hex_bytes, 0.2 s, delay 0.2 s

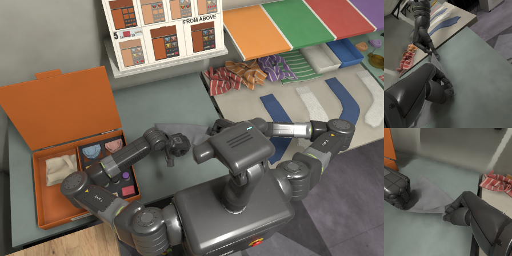R 166 1060 590, -46 86 -21, -43 0 91, 0, tips 14 42 126, 16 53 126, 6 45 63, -10 43 56, -22 42 51. L 28 1087 514, 2 100 2, -89 3 -45, 0, tips 15 -36 123, 17 -51 124, 7 -45 63, -10 -43 56, -22 -42 51. Base. Camera 1901, 6 86 51, 100 -7 0

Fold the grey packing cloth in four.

800800800800800800FE68008008008008008008008008008008008008008008008018067D4800800800FFF800800800800800800800800800800800800800800800800800800
